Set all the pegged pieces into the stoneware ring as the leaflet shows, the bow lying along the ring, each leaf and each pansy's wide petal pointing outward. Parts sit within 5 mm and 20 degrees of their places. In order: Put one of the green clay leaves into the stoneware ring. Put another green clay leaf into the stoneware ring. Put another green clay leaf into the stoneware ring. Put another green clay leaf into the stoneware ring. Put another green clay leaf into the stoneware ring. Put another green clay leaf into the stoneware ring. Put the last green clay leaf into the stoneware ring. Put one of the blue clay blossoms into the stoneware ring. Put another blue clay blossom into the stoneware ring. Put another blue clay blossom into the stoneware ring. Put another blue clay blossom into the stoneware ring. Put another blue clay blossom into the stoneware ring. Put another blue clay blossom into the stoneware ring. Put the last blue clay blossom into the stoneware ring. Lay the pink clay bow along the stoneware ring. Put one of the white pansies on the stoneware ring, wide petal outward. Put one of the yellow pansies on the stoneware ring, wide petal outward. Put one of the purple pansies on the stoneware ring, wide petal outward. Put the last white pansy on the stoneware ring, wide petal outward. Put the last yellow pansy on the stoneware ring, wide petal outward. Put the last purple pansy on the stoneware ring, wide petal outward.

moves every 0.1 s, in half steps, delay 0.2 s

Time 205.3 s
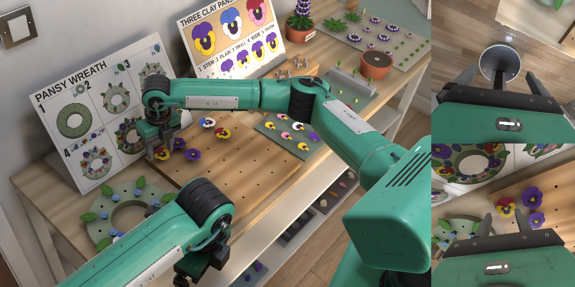C546 R474738474500600500580500560053e566681470 L504696357500600499552501585110e438657295

hold
R501504497
R501510497
R500514496
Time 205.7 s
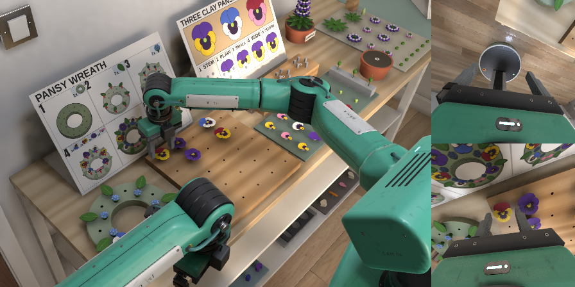C546 R474739476500600500579500562053e567681470 L504696357500600499552501585110e438657295

R500514496
R501512497
R501508497501498502460
R502502496501498502460
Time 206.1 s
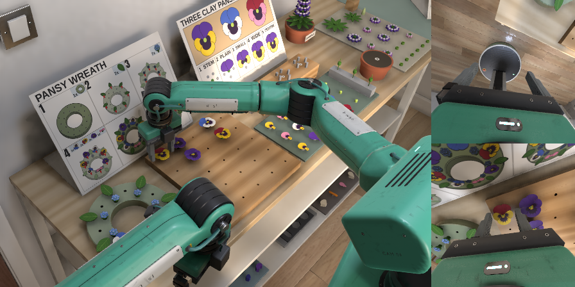C546 R474743476500600500579500562053e566683470 L504696357500600499552501585110e438657295

R502500496500500500460
R502500499500502500490
R502500499500500500490
R501500497500500500490
hold
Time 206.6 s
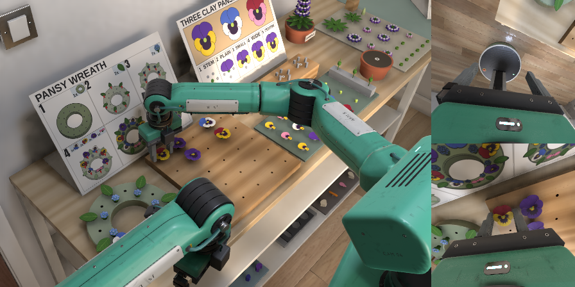C546 R474743476500600500579500562044e567683470 L504696357500600499552501585110e438657295

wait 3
R502488499
R503476498
R502460496
R501450495500502500500
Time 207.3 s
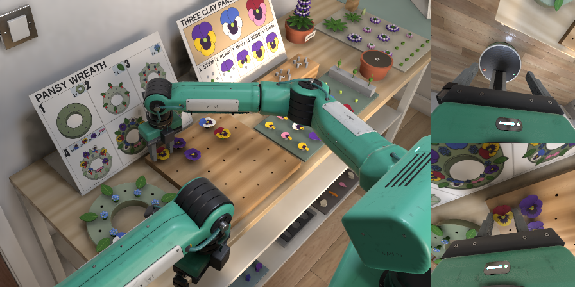C546 R474742476500600500579500562044e567683470 L503696357500600499552501585110e438657295

R494448483499510498500
R486456469499524498500
R472470442500542500500
R461482421500560500500
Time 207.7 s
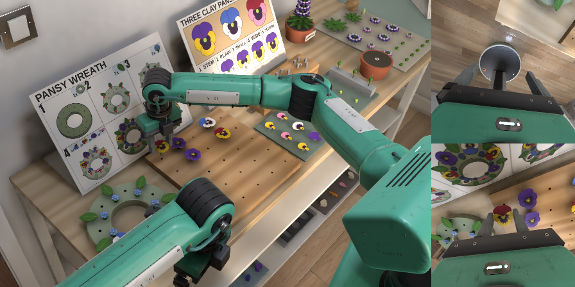C546 R473733474500600500582500558044e567679471 L504696357500600499552501585110e438656295

R451492401500576500500
R446494388500586500500
R444498384500588500500
R444498384500590500500
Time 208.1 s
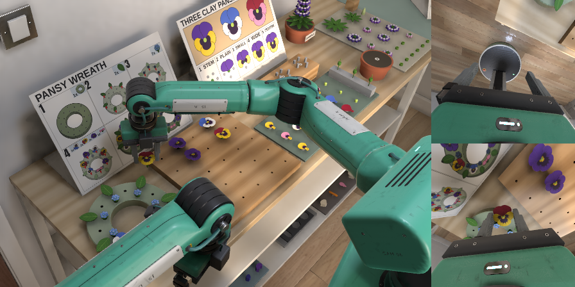C546 R464730457500600500599500514044e558680467 L504696357500600499552501585110e438657295

R443498383498592501500
R445498386499590503500e426524440
R453502400501578502500
R460508415500566500500
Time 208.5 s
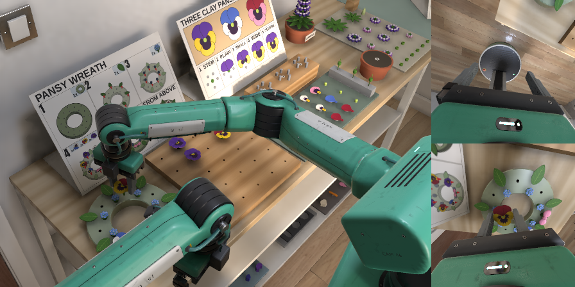C546 R452730433500600500587500451044e543682457 L503696357500600499552501585110e438657295

R471514441500548500500
R482522459498532501500
R492526479499518503500
R498522492
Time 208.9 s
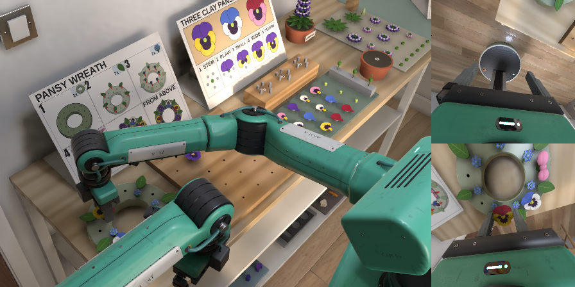C546 R444733417500600500558500419044e532686447 L503696357500600499552501585110e438656295

R501512497500502500500
hold
hold
hold
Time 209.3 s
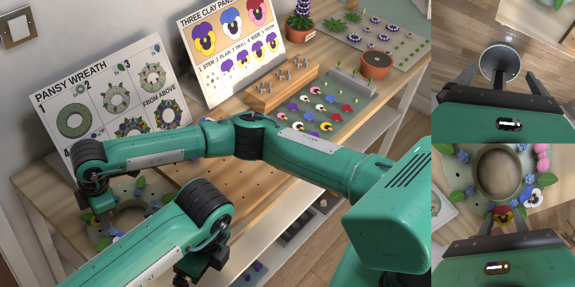C546 R443737415500600500553500415044e531689445 L503696357500600499552501585110e438656295

R498498497
R494500494
R493500492
R493500492
R496502493
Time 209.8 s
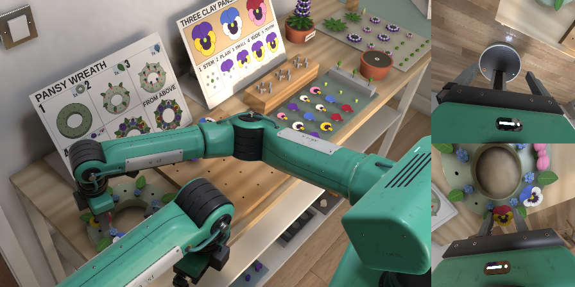C546 R442737414500600500553500416044e530689444 L503696357500600499552501585110e438657295

R498508497
R502510499
R503510501
R502510499
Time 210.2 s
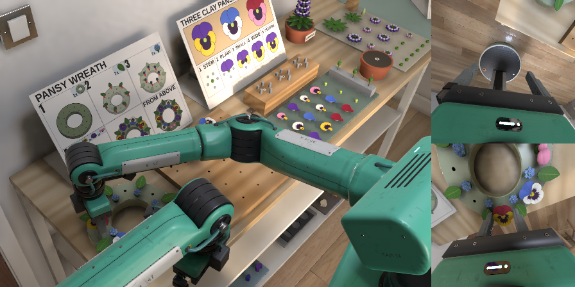C546 R441738413500600500553500416044e529689443 L503696357500600499552501585110e438657295

R502512499
R502510499
R503510498
R503510498
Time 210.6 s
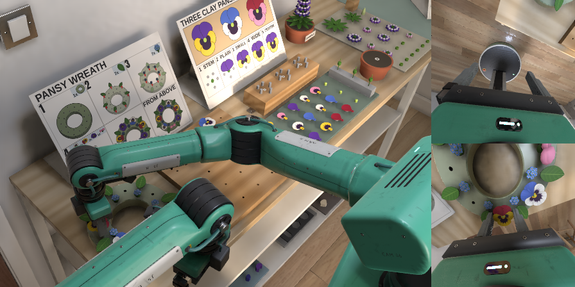C546 R441740414500600500554500416044e529690442 L503696357500600499552501585110e438657295

hold
hold
R502500499500500500514
R502500499500500500511
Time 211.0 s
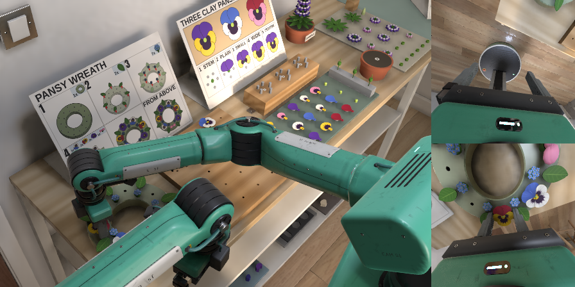C546 R441742414500600500553500416044e529691442 L503696357500600499552501585110e438656295

hold
hold
R502496499
R502482499
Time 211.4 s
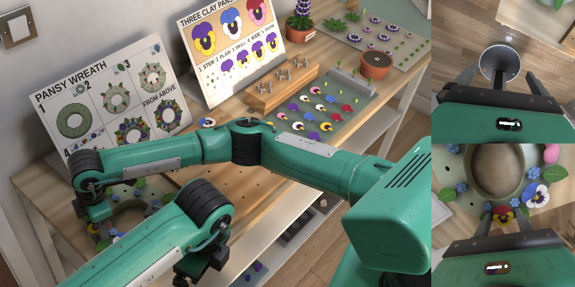C546 R441743413500600500554500416055e529691442 L503696357500600499552501585110e438657295

R503466501
R511462510500492500500
R523466523500482500505
R543476544500468500500
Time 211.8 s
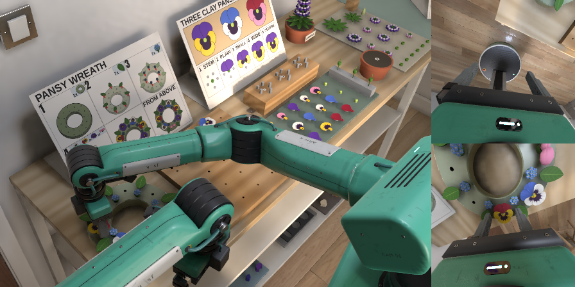C546 R441738414500600500554500416055e529689443 L503696357500600499552501585110e438657295

R560486564500452500500
R573494582500440500497
R582496593500432500500
R588498599501428497500
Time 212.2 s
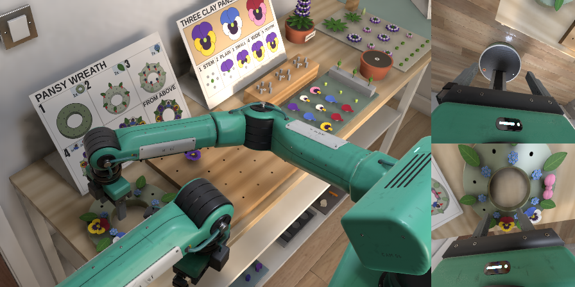C546 R451734424499600500575501434060e537687451 L503696357500600499552501585110e438657295

R590500598501428497500
R588498599500426500500
R587498597500426500500
R589500596502428499500
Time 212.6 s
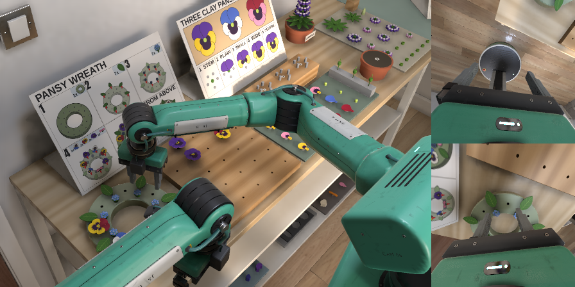C546 R469734445500600500598500481057e557684465 L504696357500600499552501585110e438657295

R588506594502428499500
R578512586500434500500
R565516573499444498500
R547516551502460499500
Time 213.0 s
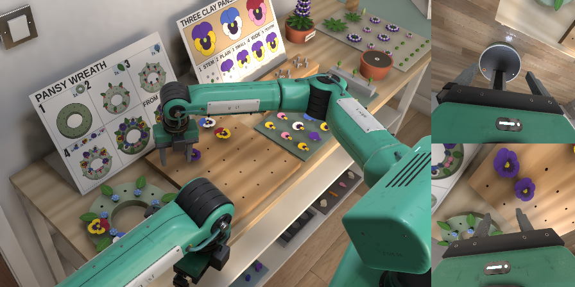C546 R487735466499600500594501533057e578681474 L504696357500600499552501585110e438657294

R531512532502474499500
R517506516502486499500
hold
hold
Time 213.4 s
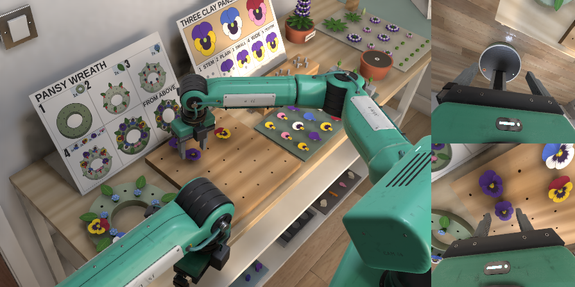C546 R496739476500600500583500556057e589680476 L504696357500600499552501585110e438657294

hold
R501504497
R501510497500502500500
R499516498
R499514498
